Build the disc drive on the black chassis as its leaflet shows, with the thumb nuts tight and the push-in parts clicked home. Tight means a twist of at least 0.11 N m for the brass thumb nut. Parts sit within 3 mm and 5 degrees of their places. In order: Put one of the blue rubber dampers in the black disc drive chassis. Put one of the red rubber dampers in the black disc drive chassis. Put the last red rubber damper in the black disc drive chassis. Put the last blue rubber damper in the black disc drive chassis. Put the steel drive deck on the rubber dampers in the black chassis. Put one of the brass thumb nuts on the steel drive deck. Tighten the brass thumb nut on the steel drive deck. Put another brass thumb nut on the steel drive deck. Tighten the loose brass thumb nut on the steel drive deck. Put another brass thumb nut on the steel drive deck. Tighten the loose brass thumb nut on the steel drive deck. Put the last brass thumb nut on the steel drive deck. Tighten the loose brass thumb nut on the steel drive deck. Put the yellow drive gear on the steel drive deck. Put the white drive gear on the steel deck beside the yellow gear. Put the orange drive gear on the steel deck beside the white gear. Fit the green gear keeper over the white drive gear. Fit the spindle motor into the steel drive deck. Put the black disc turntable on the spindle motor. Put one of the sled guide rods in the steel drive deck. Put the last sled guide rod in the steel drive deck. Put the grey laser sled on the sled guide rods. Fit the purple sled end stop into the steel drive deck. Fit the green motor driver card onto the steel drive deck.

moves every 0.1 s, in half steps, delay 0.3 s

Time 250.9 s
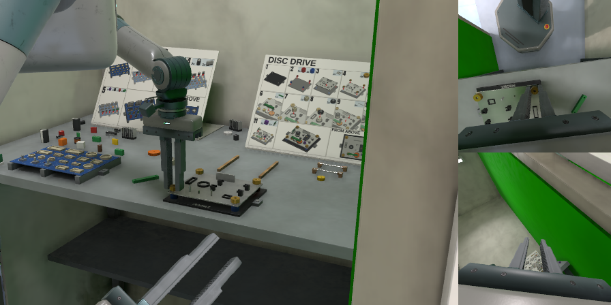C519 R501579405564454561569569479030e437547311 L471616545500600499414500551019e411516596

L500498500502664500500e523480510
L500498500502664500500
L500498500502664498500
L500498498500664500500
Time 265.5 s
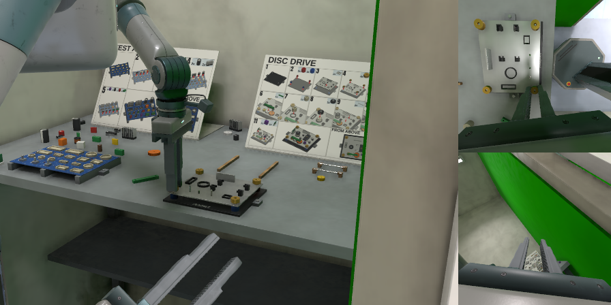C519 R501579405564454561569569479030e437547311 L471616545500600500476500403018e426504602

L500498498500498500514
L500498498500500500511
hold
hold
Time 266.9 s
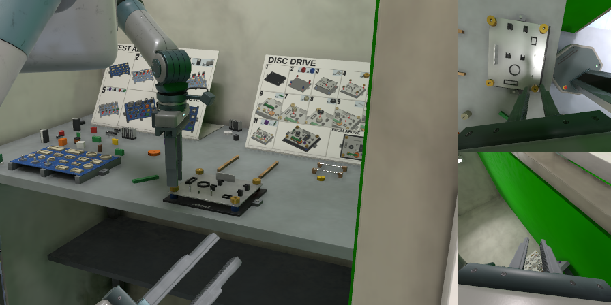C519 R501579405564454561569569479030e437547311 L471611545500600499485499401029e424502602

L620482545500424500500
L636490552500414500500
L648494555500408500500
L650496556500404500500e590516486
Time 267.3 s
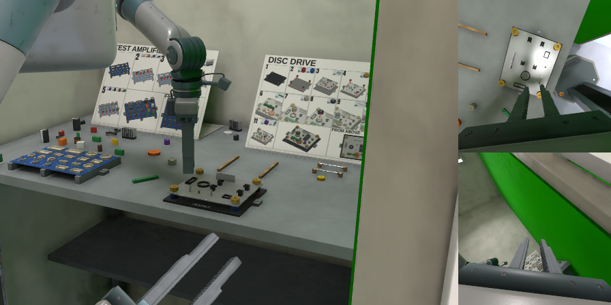C519 R501579405564454561569569479030e437547311 L481605549501600499508499400029e426500603

L650496556502402500500
L650496556502402500500
L652496556502404500500
L651496558502404498500
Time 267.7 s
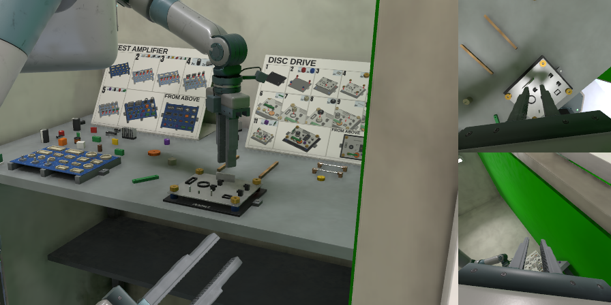C519 R501579405564454561569569479030e437547311 L504605558500600499555499416029e438502601

L649496558502404498500
L649496558502404498500
L646498555502406498500e609520449
L638502552502412498500e609518443
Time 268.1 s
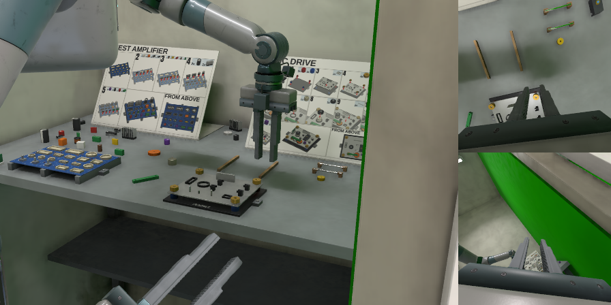C519 R501579405564454561569569479030e437547311 L528604567500600500590500456029e453506597

L618508545502424498500
L593516536502438498500
L562522526502458498500
L537524515502476498500
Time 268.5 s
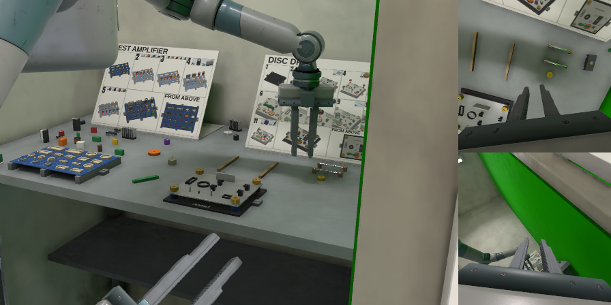C519 R501579405564454561569569479030e437547311 L553605577499600499599501510029e474510588

L515522509502488498500
L506518503502496498500
L500512502
hold
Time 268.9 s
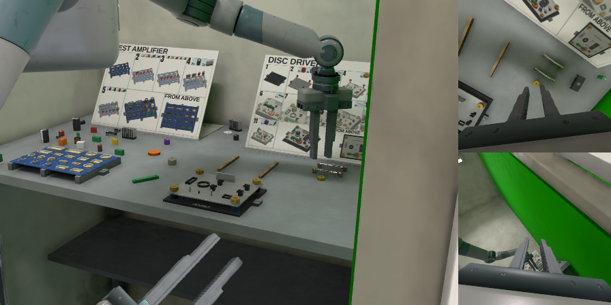C519 R501579405564454561569569479030e437547311 L562608580500600499596501529029e482513582

hold
hold
hold
hold
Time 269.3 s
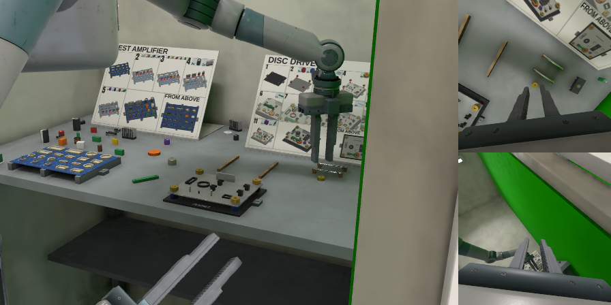C519 R501579405564454561569569479030e437547311 L562610580500600500596500530029e482514581

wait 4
L498502500
L498508500
L498524498
L500540496
L500554496
L500556498
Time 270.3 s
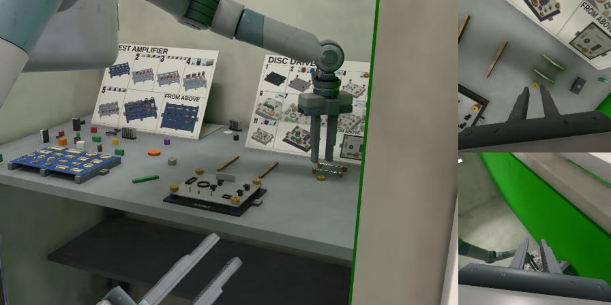C519 R501579405564454561569569479030e437547311 L562611580500600500596500529029e482514581

L498546500
L498530500
L498514500
hold
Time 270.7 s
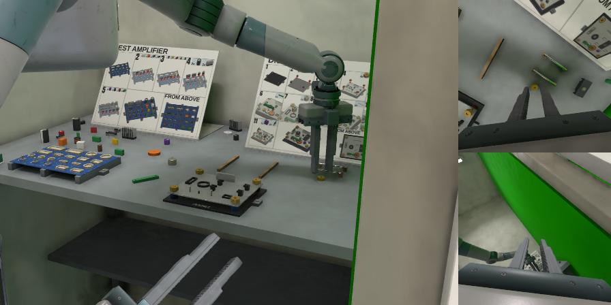C519 R501579405564454561569569479030e437547311 L562618580500600500596500529029e484518578

hold
L498500500
L498498500500500500471
hold
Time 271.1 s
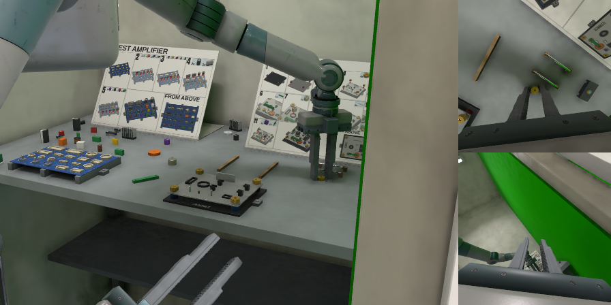C519 R501579405564454561569569479030e437547311 L562622580500600500596500529029e484520576

hold
hold
hold
hold
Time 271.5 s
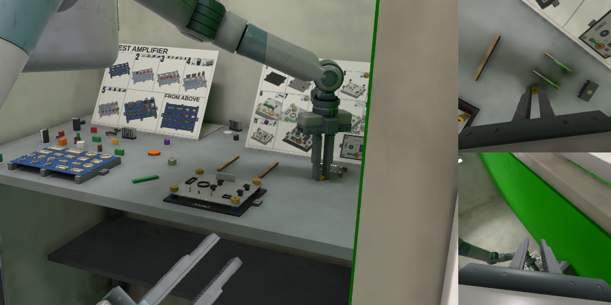C519 R501579405564454561569569479030e437547311 L562622580500600500596500529017e484520576

hold
L498490500
L498480498
L498462498
L496448498
L486438495500498500500e481464532
L471434485500494500500
L444440473500488500500
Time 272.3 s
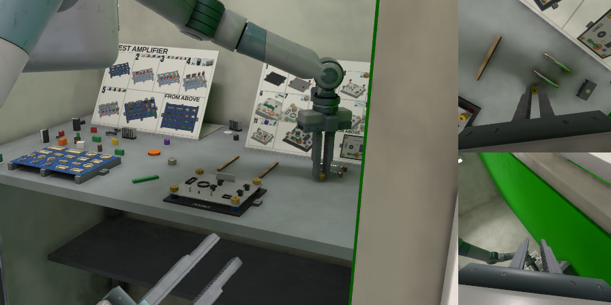C519 R501579405564454561569569479030e437547311 L562619580500600500596500529017e483518578

L417450460498480500500
L388466448498474502500
L367482438498470502500
L356492431498468502500e397490547
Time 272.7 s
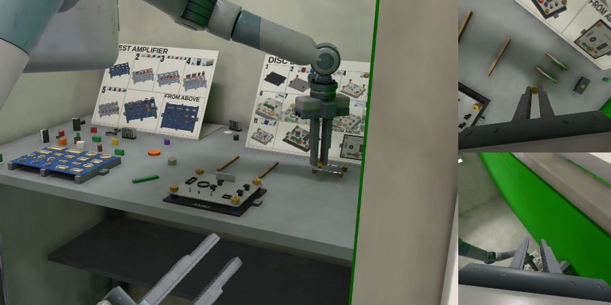C519 R501579405564454561569569479030e437547311 L559611578501600501595499532017e479514583

L352498429498466502500
L350498428498464502500
L348500426498464502500
L348500428498464502500
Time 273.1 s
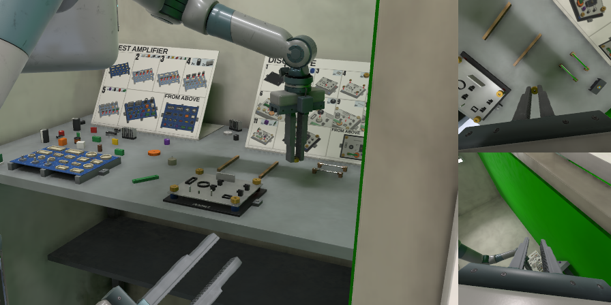C519 R501579405564454561569569479030e437547311 L538607568501600501588499547017e459511594

L350500426498464502500
L350500428498464502500
L354500429498466502500
L365504436498470502500e429498508
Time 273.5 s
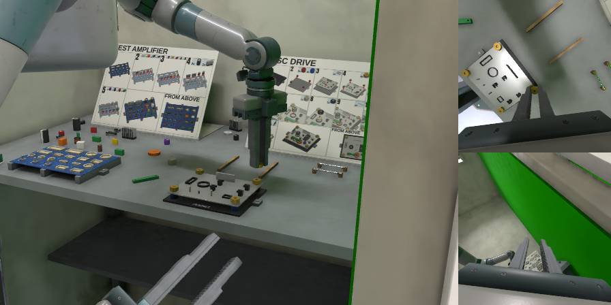C519 R501579405564454561569569479030e437547311 L515607557501600501577499564017e444511598

L385508444498474500500e443498505
L413512458498480500500
L440516471500486500500
L465514483
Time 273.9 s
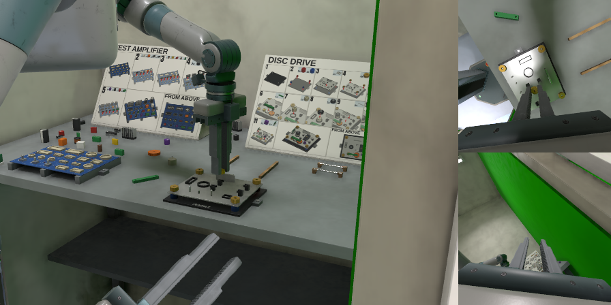C519 R501579405564454561569569479030e437547311 L493607547500600500564500576017e432511599

L485512491500496502500
L494508495
hold
hold
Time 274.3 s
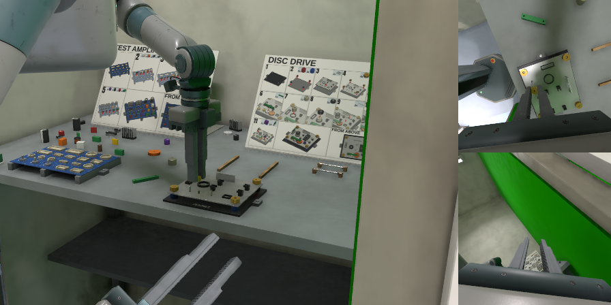C519 R501579405564454561569569479030e437547311 L483609542500600500558500581017e429511599

hold
hold
hold
hold
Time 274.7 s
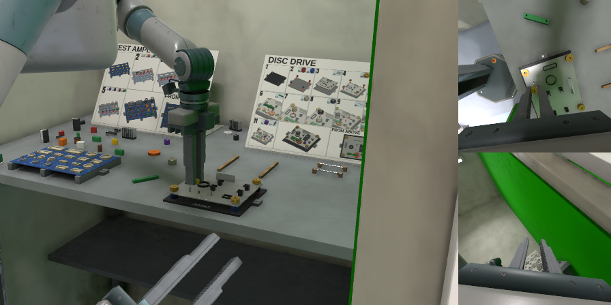C519 R501579405564454561569569479030e437547311 L483611542500600500558500582017e429512599

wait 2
L496498500
L492498503500500498500
L488498505
L485500507
L485500507
L487500507
L490502505
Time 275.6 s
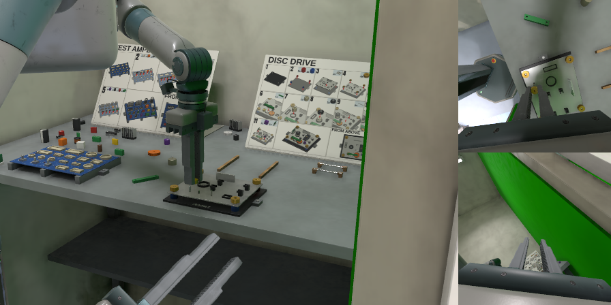C519 R501579405564454561569569479030e437547311 L482610543500600500558500582017e428511599

L494504503
L496506502
L498510500
L498512500
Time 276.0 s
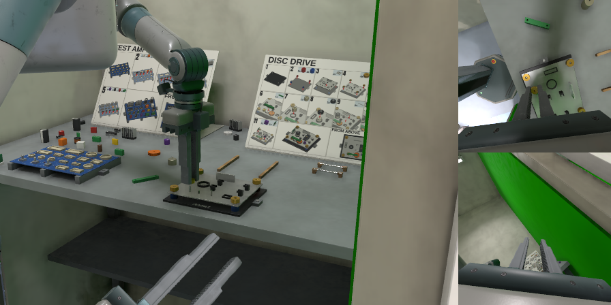C519 R501579405564454561569569479030e437547311 L480611544500600500558500581017e426510599

L498514498
L498514498
L498514498
L498514498
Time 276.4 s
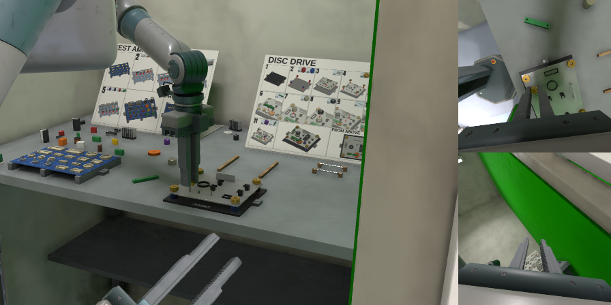C519 R501579405564454561569569479030e437547311 L480613544500600500558500582017e425511599

L498514498
L498514498
L498512498
hold
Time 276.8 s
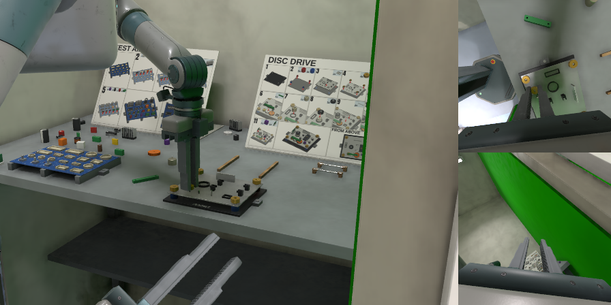C519 R501579405564454561569569479030e437547311 L480615544500600500558500582017e426512599

hold
hold
L500500500
L500498500500500500515
L500498500500500500507
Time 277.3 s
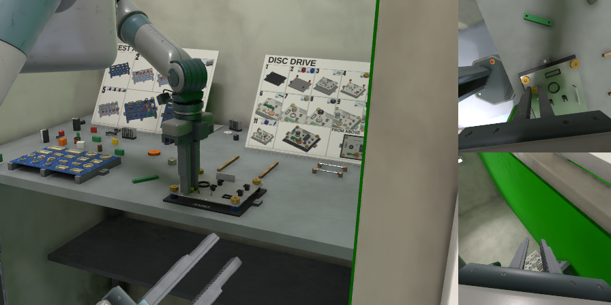C519 R501579405564454561569569479030e437547311 L480617544500600500558500582017e426513598

hold
hold
L498496498
L498490498
L498480498
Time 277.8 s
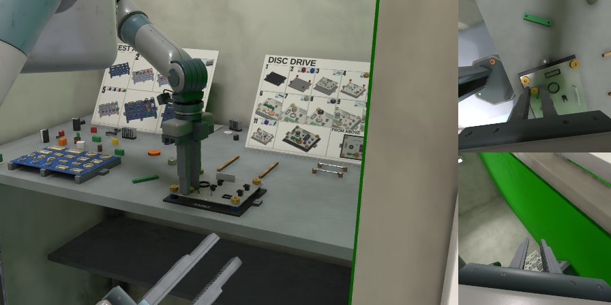C519 R501579405564454561569569479030e437547311 L480617544500600500558500581024e426513598

L498466500
L500452502
L501444512502504500500
L503442528504508500516
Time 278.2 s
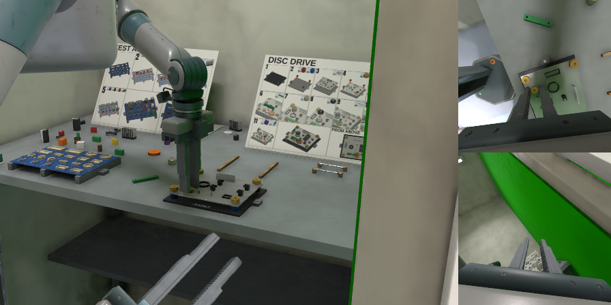C519 R501579405564454561569569479030e437547311 L480615544500600500558500582024e425512599

L509450559508516499500
L514462592510522499500
L519476624514530499500
L523486647516534499500
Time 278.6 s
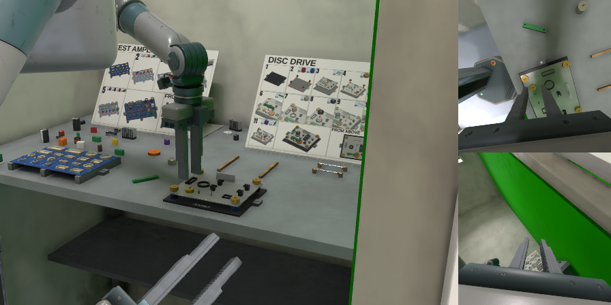C519 R501579405564454561569569479030e437547311 L480606548501600502561498579040e423506601

L524494661518538500500
L527496667520540500500
L525496669520542500500
L527494669520542500500
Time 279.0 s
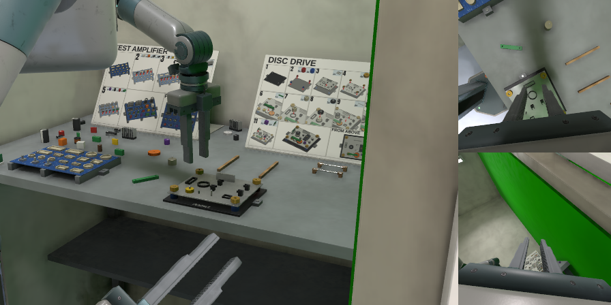C519 R501579405564454561569569479030e437547311 L483603566502600508572493569040e419500602

L527494669522542502500e494476503
L527496667522540504500
L527496667522540504500
L527496667522540506500
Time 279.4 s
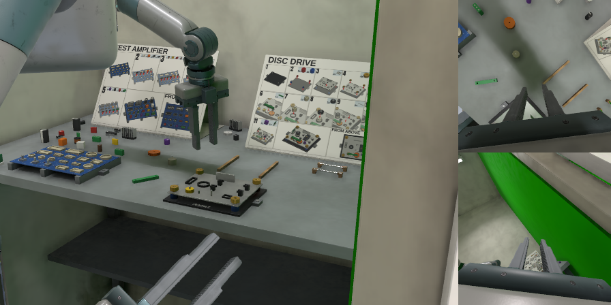C519 R501579405564454561569569479030e437547311 L488603592504598517585488551040e415495603

L527494669524540506500
L525494667523540508500
L527494667523540508500
L527494667523538508500
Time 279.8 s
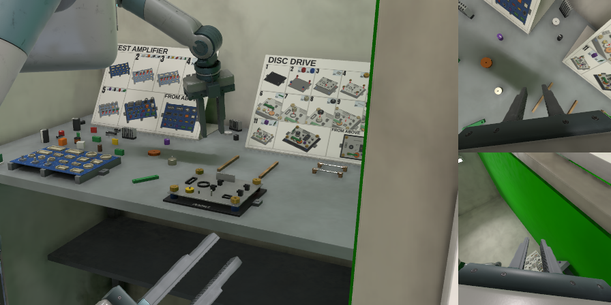C519 R501579405564454561569569479030e437547311 L492603619506596526595486529040e416493603

L527494667523538510500
L527494665523538512500e560520497
L526494661523536512500
L525496651523534512500
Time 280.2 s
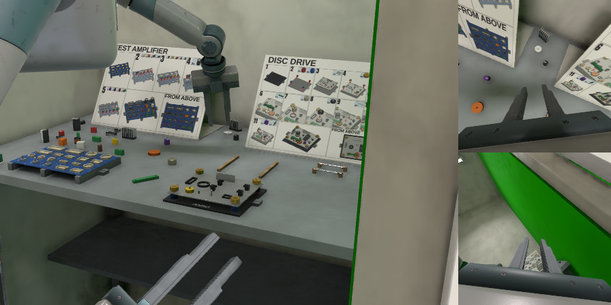C519 R501579405564454561569569479030e437547311 L497603649509593537599489504040e422495603

L521504628521530510500
L517514602517524508500
L510522567514516505500
L507528537
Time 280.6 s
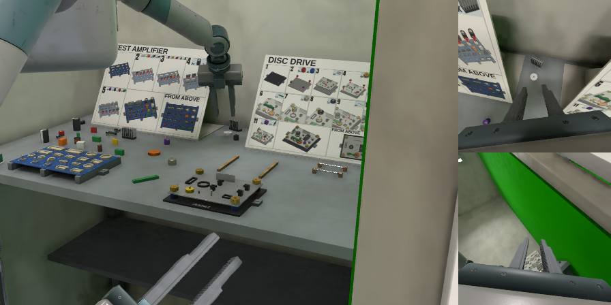C519 R501579405564454561569569479030e437547311 L501603673510589545599496485040e433500602

L503526514
L502520504
hold
L498504498
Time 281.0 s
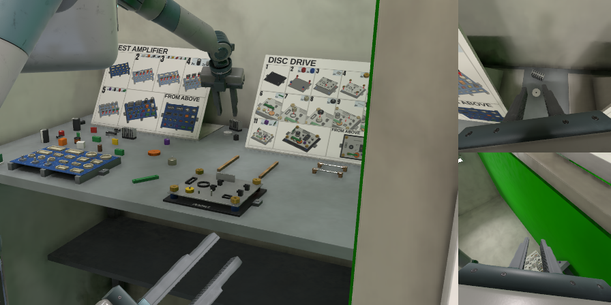C519 R501579405564454561569569479030e437547311 L502606682511587548598500478040e439504601

hold
hold
hold
hold
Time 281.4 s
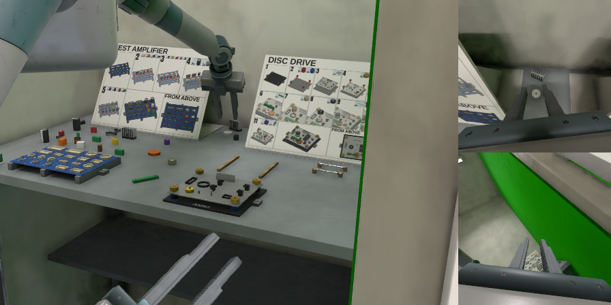C519 R501579405564454561569569479030e437547311 L502608683511587549598500478040e441506600

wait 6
L498496496
hold
hold
hold
L498500498
L500506498
L500522500500502500500
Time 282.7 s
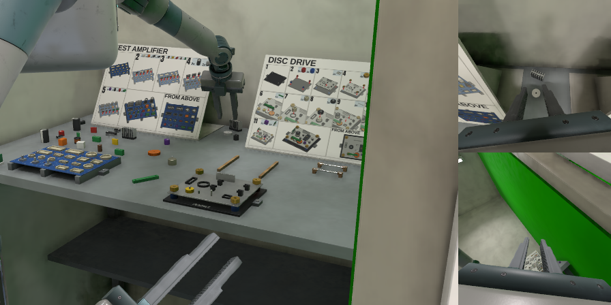C519 R501579405564454561569569479030e437547311 L502609682511586549597500478040e441506600

L500538500
L500552500
L500558498
L500546498
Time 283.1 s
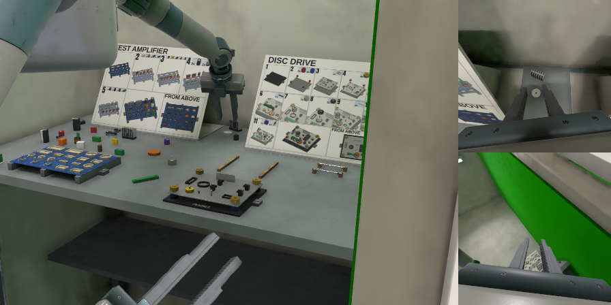C519 R501579405564454561569569479030e437547311 L502612683512587549597500477040e443509599

L500530498
L498514498
hold
hold
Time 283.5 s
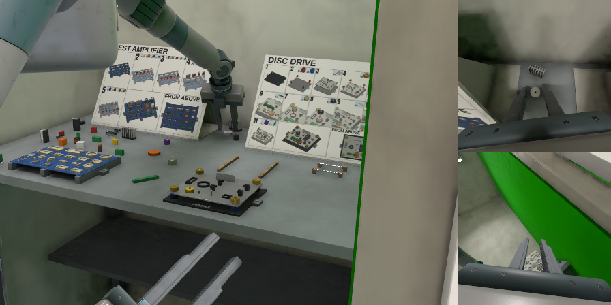C519 R501579405564454561569569479030e437547311 L502619683512587548597500477040e447514596

hold
L498496498500500500460
hold
hold
hold
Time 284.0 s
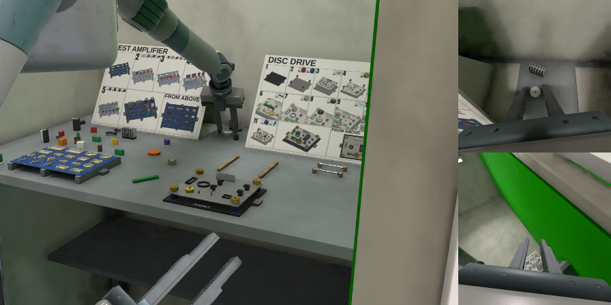C519 R501579405564454561569569479030e437547311 L502621683512587549597500477040e449517594

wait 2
L500488498
L500478496
L500462496
L499448494
